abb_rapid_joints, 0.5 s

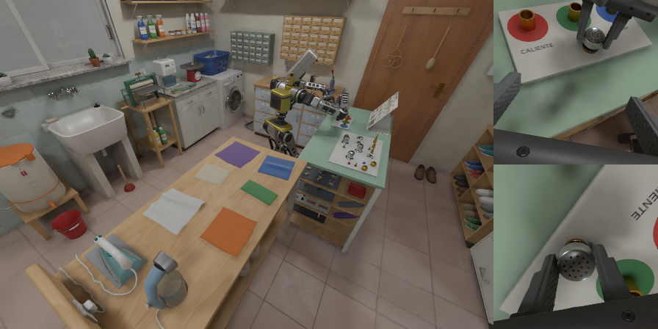R joints 61 48 -56 93 -109 102 -37, 476 -277 895, 0 0 -100, 96 -26 0, 37. L joints 83 5 -91 56 -50 55 116, 519 -142 952, -11 -77 -63, -99 14 0, 110. Torso joints 392. Base. Camera -1332 -1322 1797, 44 64 -63, 83 -56 1
T_ROB_R: MoveAbsJ [60.6,48.1,-56.0,93.1,-109.0,101.8,-37.4], vmax, fine, tool0;
T_ROB_R: g_MoveTo 36.8;
T_ROB_L: MoveAbsJ [83.3,4.9,-91.1,55.6,-50.0,54.5,115.8], vmax, fine, tool0;
T_ROB_L: g_MoveTo 110.0;
Set_torso [392.3];
Set_base [0.0,0.0,0.0];

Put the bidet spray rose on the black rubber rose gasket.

T_ROB_R: MoveAbsJ [58.7,47.3,-53.5,92.7,-110.5,102.7,-6.3], vmax, fine, tool0;
T_ROB_R: g_MoveTo 32.0;
T_ROB_L: MoveAbsJ [83.3,4.8,-91.1,55.4,-50.0,54.6,115.7], vmax, fine, tool0;
